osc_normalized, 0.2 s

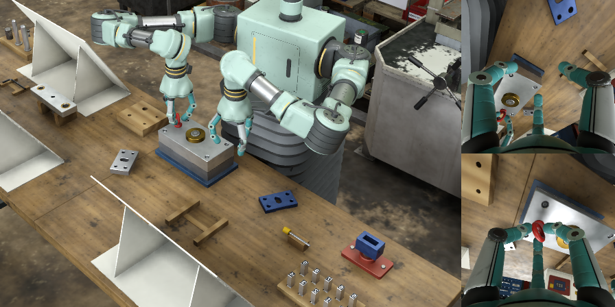R 346 -182 125, 2 0 -100, 25 97 0, 21, tips 0 -19 147, 16 9 147, -16 9 147. L 384 50 163, 0 0 -100, 57 82 0, 76, tips 0 46 147, 40 -23 147, -40 -23 147. Camera 1532 830 1243, -64 -44 -63, -57 82 1

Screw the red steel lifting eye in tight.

[0.000, 0.002, 0.000, 0.000, 0.000, 0.000, 0.42, 0.000, -0.096, 0.000, 0.070, 0.041, 0.004, -0.085, 0.046, -0.005, -0.001, 0.003, 0.000, 0.000, 0.000, 0.000, -0.07, 0.000, 0.000, 0.000, 0.000, 0.000, 0.000, 0.000, 0.000, 0.000]
